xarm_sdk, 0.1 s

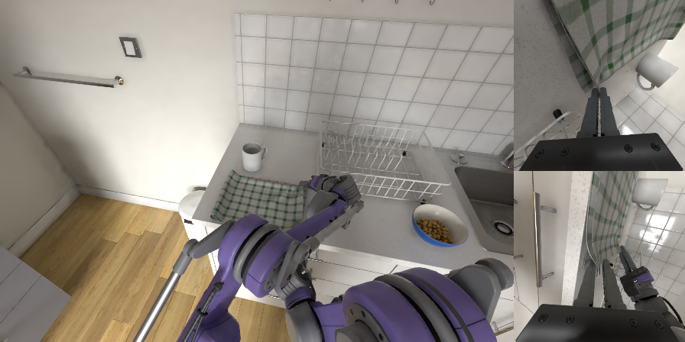R 505 -7 27, 91 0 -43, 42 13 90, 12. L 695 -10 33, 61 46 -64, 0 81 58, 3. Camera 37 18 707, 71 16 -69, 22 -98 0
right.set_servo_cartesian([504.8, -6.8, 26.9, 115.3, 6.5, 93.2])
right.set_gripper_position(124)
left.set_servo_cartesian([694.7, -10.3, 33.0, 137.6, 29.9, 155.4])
left.set_gripper_position(34)

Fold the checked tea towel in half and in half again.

right.set_servo_cartesian([504.8, -6.7, 27.0, 115.3, 6.4, 93.2])
right.set_gripper_position(138)
left.set_servo_cartesian([694.8, -10.4, 33.0, 137.5, 29.9, 155.4])
left.set_gripper_position(130)
